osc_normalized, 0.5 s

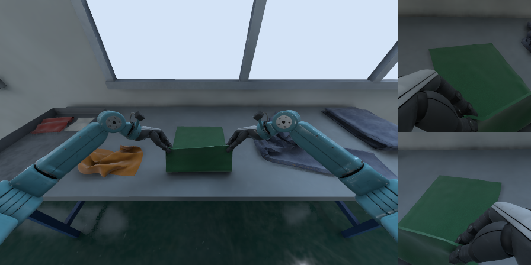R 557 -123 102, -35 67 -65, 92 11 -38, 0, tips 17 37 127, 23 51 126, 4 46 125. L 555 123 101, -35 -67 -66, -92 11 38, 0, tips 14 -36 125, 22 -49 125, 3 -48 124. Base. Head 0 40. Camera 183 0 500, 77 0 -64, 0 -100 0

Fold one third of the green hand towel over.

[0.222, -0.004, -0.129, 0.062, 0.282, -0.272, 1.00, 0.000, 0.000, 0.000, 0.000, 0.000, 0.000, 0.000, 0.000, 0.000, 0.215, -0.002, -0.124, -0.060, 0.285, 0.271, 1.00, 0.000, 0.000, 0.000, 0.000, 0.000, 0.000, 0.000, 0.000, 0.000, 0.000, 0.000, 0.000, 0.000, 0.000]
